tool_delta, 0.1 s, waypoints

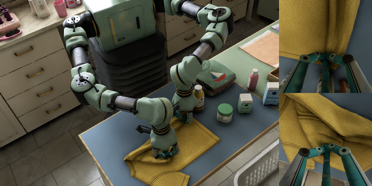R -7 865 550, 6 100 -4, 82 -3 57, 0, tips 0 -7 144, 9 -3 142, -1 5 142. L 79 865 706, 2 100 -4, -98 3 18, 1, tips 0 9 143, 7 -3 142, -7 -4 142. Base. Camera 1704, -9 70 71, 99 12 0

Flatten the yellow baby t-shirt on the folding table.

R500500499500500499534t500526481i467488470m526480471 L500499500500500502528t500475483i470516472m531517472 B500500500
